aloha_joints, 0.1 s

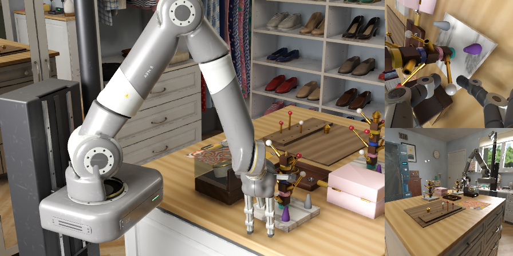R joints -45 29 -12 133 89 50 11, 360 410 101, -4 70 -71, 10 -70 -70, 28, tips 0 -27 176, 30 120 161, 0 24 178, -30 120 161. Torso joints 850. Base. Camera 816 -945 823, -43 83 -34, 89 46 -2
[-0.793, 0.501, -0.205, 2.330, 1.561, 0.877, 0.190, 0.18, 0.000, -0.027, 0.176, 0.030, 0.120, 0.161, 0.000, 0.024, 0.178, -0.030, 0.120, 0.161, 0.850, 0.000, 0.000, 0.000]

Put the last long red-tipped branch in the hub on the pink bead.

[-0.793, 0.501, -0.205, 2.330, 1.561, 0.878, 0.190, 0.18, 0.000, -0.027, 0.176, 0.030, 0.124, 0.157, 0.000, 0.024, 0.178, -0.030, 0.123, 0.158, 0.850, 0.000, 0.000, 0.000]
